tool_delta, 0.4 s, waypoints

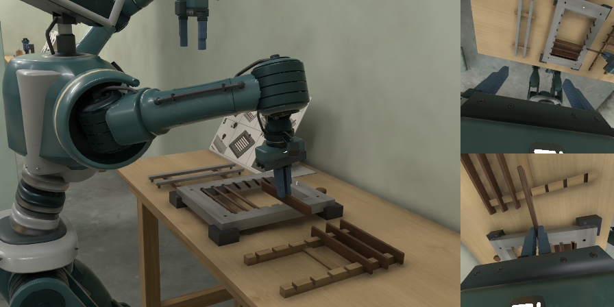R 133 419 1094, 13 99 6, -87 14 -47, 6. L -103 102 1395, 0 100 0, 48 0 -88, 110. Base. Camera 1344, 0 29 96, 100 -1 0

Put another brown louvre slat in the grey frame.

R362514504553503501494 L500500500 B500500500
